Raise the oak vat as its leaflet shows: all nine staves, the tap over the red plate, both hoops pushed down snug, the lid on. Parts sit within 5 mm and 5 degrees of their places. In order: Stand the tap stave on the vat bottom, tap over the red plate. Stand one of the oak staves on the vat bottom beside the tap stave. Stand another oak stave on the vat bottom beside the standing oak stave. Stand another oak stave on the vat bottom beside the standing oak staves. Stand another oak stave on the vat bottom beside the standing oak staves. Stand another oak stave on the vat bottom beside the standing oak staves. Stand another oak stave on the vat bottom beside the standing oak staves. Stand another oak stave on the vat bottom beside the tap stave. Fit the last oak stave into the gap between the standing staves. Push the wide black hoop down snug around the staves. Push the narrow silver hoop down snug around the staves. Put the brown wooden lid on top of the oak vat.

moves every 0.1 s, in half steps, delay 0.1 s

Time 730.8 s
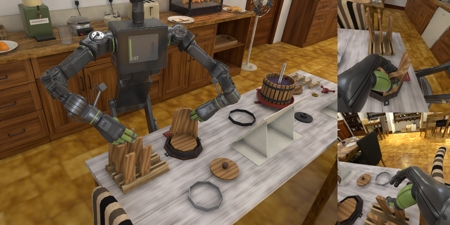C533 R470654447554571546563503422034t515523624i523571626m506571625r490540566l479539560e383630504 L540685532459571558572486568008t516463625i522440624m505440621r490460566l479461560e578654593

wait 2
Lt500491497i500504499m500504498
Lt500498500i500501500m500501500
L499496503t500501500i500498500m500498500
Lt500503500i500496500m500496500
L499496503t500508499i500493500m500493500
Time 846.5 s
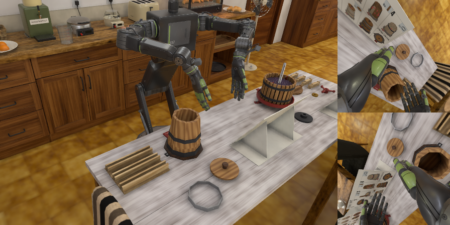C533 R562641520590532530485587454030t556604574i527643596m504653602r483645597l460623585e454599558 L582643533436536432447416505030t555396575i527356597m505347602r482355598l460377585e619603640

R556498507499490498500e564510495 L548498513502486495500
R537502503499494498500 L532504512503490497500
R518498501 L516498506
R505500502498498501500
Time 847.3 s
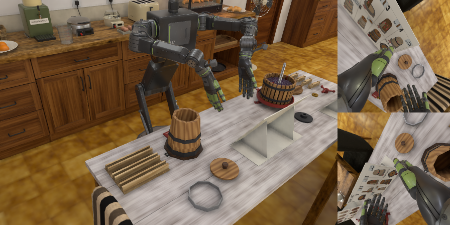C533 R574642521588531537489587452030t556604574i527643596m504653602r483645597l460623585e468602557 L592643535444540427444417498030t555396575i527356597m505347602r482355598l460377585e622602644

hold
L496498502
hold
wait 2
B500499500
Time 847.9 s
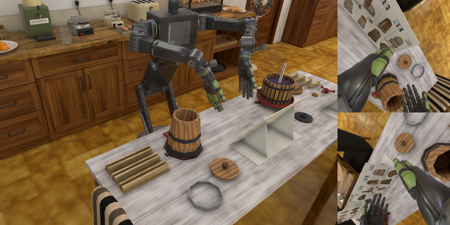C533 R574642521588531537489587452030t556604574i527643596m504653602r483645597l460623585e468602557 L592643534444540427444417498030t555396575i527356597m505347602r482355598l460377585e622602643

B502494502
R496496502 L499498503 B505487504
R495498498 B508480506
B511473508
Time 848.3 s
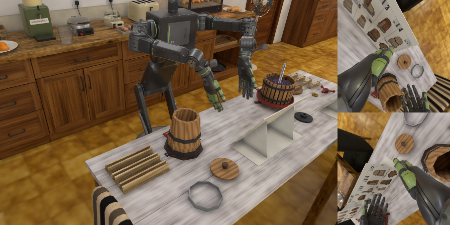C533 R573641520587532537489587451030t556604574i527643596m504653602r483645597l460623585e467602554 L592643533445539427444417498030t555396575i527356597m505347602r482355598l460377585e620602642

B514466510
B516459511
B518454513
B520449515
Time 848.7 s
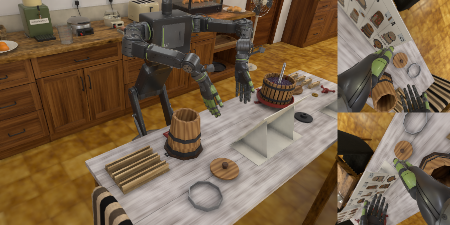C533 R567642508586531540491587451030t556604574i527643596m504653602r483645597l460623585e461602541 L585643522447540425444417496030t555396575i527356597m505347602r482355598l460377585e612602633

B521446516
B523442516
B524439517
B525437518
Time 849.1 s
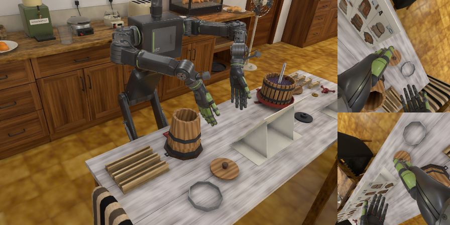C533 R560642490584531544493587451030t556604574i527643596m504653602r483645597l460623585e453602519 L577643505451540423444417493030t555396575i527356597m505347602r482355598l460377585e599602618

B526436519
B526436519
B526436518
B525438518
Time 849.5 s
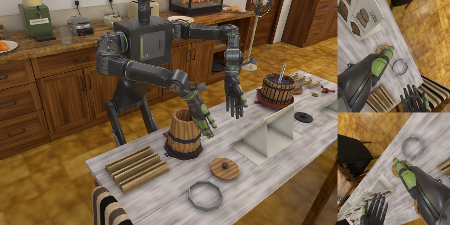C533 R552642469581531549496587451030t556604574i527643596m504653602r483645597l460623585e444602493 L568643485455540420445417490030t555396575i527356597m505347602r482355598l460377585e584602599

B524440517
B523443516
B521447515
B519451515
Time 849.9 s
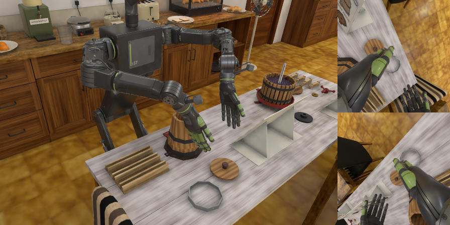C533 R546642449579531553499587450030t556604574i527643596m504653602r483645597l460623585e436602467 L561643466459540418445417487030t555396575i527356597m505347602r482355598l460377585e572602581

B517457513
B515462511
B512469509
B510475507
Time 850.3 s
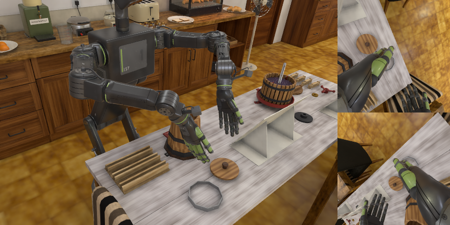C533 R543642435577531556501587450030t556604574i527643596m504653602r483645597l460623585e432602448 L558643453462540416446417485030t555396575i527356597m505347602r482355598l460377585e563602567

B507482505
B504489503
hold
hold
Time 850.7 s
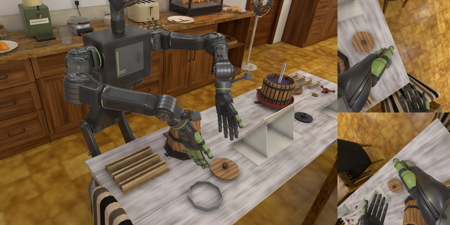C533 R541642430576531557501587451030t556604574i527643596m504653602r483645597l460623585e431601440 L556643447463540416446417484030t555396575i527356597m505347602r482355598l460377585e559602561

hold
hold
hold
hold
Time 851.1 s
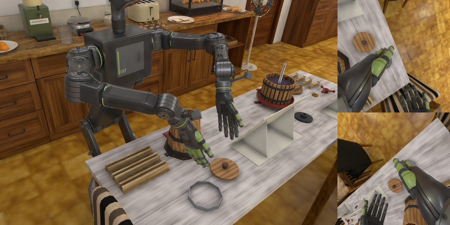C533 R542642431576531557501587450030t556604574i527643596m504653602r483645597l460623585e430602440 L556643448463540416446417484030t555396575i527356597m505347602r482355598l460377585e559602561

hold
hold
hold
hold
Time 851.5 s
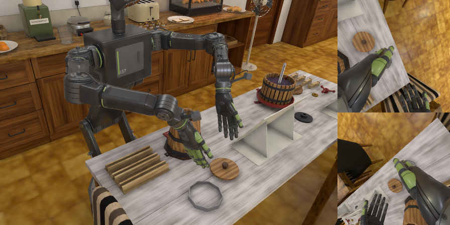C533 R542642431576531557501587450030t556604574i527643596m504653602r483645597l460623585e430602440 L556643448463540416446417484030t555396575i527356597m505347602r482355598l460377585e559602561

R497514503 L496514502
R495532504 L496532500
R493556503 L494556501
R493572503 L495572502
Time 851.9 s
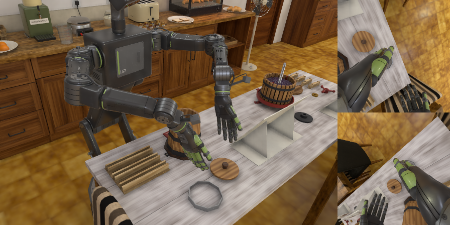C533 R541647431576531557501587450030t556604574i527643596m504653602r483645597l460623585e430603439 L556648448463540416446417484030t555396575i527356597m505347602r482355598l460377585e559603561

R491586504 L495586502
R491592504500502500500 L494590501500502500500e494544487
R493594503 L492592502e492542486
R495594502 L492592502
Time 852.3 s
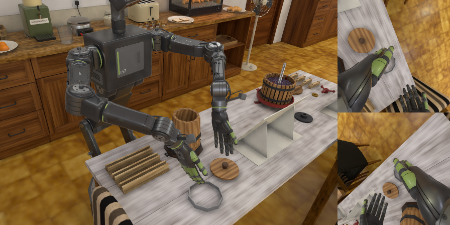C533 R540666431576531556501587451030t556604574i527643596m504653602r483645597l460623585e430612439 L555667447462540416446417485030t555396575i527356597m505347602r482355598l460377585e559612559

R493590503 L491592500
R490592507 L491594500
R491576504 L490578502
R495560502 L489562505e486532484
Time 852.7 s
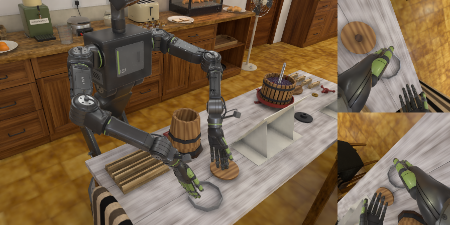C533 R538686431576531556501587451030t556604574i527643596m504653602r483645597l460623585e431623440 L553687447462540416446417485030t555396575i527356597m505347602r482355598l460377585e556623556

R496540502500502500500 L494542505
R498526501 L499526503
R500510500 L498512501
hold
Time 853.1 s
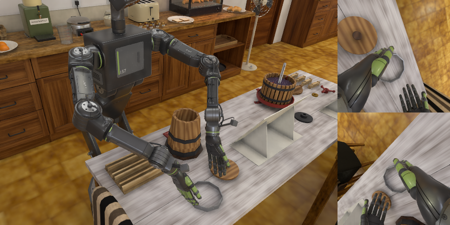C533 R538694431577531556501587451030t556604574i527643596m504653602r483645597l460623585e432630442 L552696447462540416446417485030t555396575i527356597m505347602r482355598l460377585e554628555

hold
hold
R503514507498496501500 L495512504499504498500
R507530510498490501500 L492530506497508497500
R511542515501490502500 L489542505497508497500
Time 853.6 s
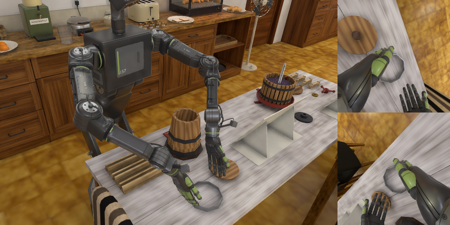C533 R538696431576531556501587450030t556604574i527643596m504653602r483645597l460623585e434631443 L552697447462540417445418486030t555396575i527356597m505347602r482355598l460377585e554630554

R513540514501492502500 L491544500498506496500
R512534517 L487534495
R510524517 L484522490
R512510521 L481508482
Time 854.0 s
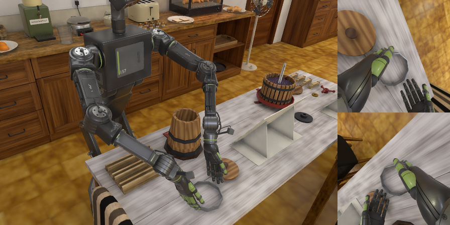C533 R541705434572532561503587451030t556604574i527643596m504653602r483645597l460623585e440638448 L550707446458539418443418489030t555396575i527356597m505347602r482355598l460377585e551636553

R514500526 L478500477
R516494526 L482496480r500499499
R519494527r500498502 L480496481r501501501
R515496524 L482496484m500502503r501502502
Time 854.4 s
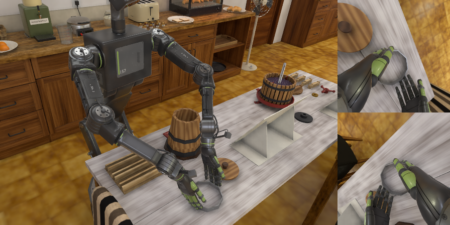C533 R543706437572533560502586450031t556604574i527643596m505657598r482648594l460623585e442639449 L547708443459541418442419488031t555396575i527356597m505344598r482352593l460377585e547637549

R511496519r500496505 Lm499505507r501504505
Rm499495506 L487496495494502505500m499507509r500505506
Rm498494507 Lr500506507
Rm498491510r500494508 L487496495m499509510r500507508
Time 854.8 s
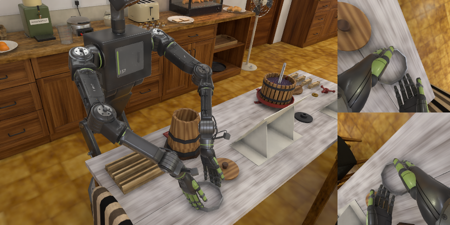C533 R544706438572535559501586449032t556604574i527643596m505658595r482650591l460623585e443638449 L546708441460542419442420487033t555396575i527356597m505341595r482350590l460377585e546637547

R509496520m498491511r500493509 L482496490m499509510r500507509
R511496524m498490512r501492510 L479494488r501508510e491504489
Rm498490512r501490511 Lm499510512
Rm498489513r501490512 L480494489m499511513r501509511
